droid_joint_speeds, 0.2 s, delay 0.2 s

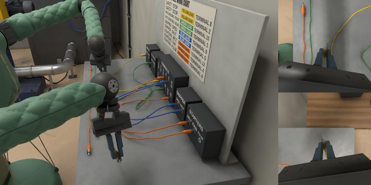R joints 106 70 -107 118 -109 98 -63, 689 -486 103, 13 -40 -90, -95 -33 1, 13. L joints 106 44 -111 127 -94 99 -16, 607 205 66, 6 42 -91, 99 -13 1, 13. Torso joints 580. Base. Camera 715 -967 600, 7 86 -51, 100 -9 0

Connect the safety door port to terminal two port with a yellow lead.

[-0.03, -0.33, 0.06, 0.03, 0.02, -0.12, -0.14, 1.00, 0.11, 0.04, 0.07, 0.00, -0.08, -0.03, -0.59, 1.00, 0.000, 0.000, 0.000, 0.00]
